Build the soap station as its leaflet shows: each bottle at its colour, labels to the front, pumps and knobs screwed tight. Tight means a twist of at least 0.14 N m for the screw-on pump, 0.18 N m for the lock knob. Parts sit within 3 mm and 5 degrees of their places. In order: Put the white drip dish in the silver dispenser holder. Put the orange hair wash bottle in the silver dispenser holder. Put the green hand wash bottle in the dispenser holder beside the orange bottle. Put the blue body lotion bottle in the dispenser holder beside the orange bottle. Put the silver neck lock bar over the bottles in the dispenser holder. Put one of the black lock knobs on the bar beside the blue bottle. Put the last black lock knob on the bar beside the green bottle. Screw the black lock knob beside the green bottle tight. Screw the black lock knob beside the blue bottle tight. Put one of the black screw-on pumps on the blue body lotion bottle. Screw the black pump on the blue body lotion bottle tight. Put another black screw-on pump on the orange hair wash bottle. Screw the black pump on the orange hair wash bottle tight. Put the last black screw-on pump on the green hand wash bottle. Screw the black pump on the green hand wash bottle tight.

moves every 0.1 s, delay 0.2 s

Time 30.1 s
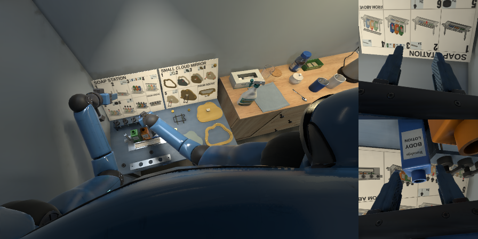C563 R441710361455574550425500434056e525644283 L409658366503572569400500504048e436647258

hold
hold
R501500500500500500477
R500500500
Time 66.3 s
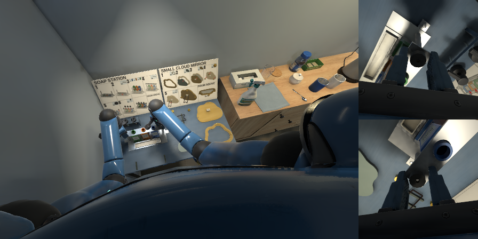C563 R473709345500600500406500535035e527644286 L417709330500600500431500572034e441648254

R500500500500445500500 L500499500500445500500
R500500500500445500500 L500499500500445500500
R500500500500445500500 L500500500500445500500
R500500500500446500500 L500500500501446500500
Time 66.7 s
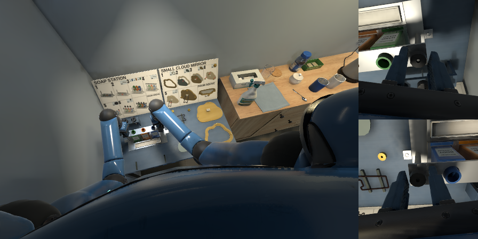C563 R473709345499600500411500453035e527644286 L417709330499600500400499496034e441648254

R500499500500446500500 L500499500501446500500
R500499500500445500500 L500500499500445500500
R500500499500445500500 L500500500500445500500
R500500499500445500500 L500500500500445500500
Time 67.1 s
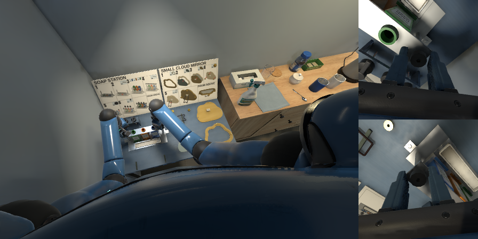C563 R473709345499600500475500403035e527644286 L417709330499600500436500423034e441648254

R500500500500445500500 L500499500500445500500
R500500500500445500500 L500499500501445500500
R500499500501445500500 L500500500501445500500
R500499500501445500500 L500500499500445500500
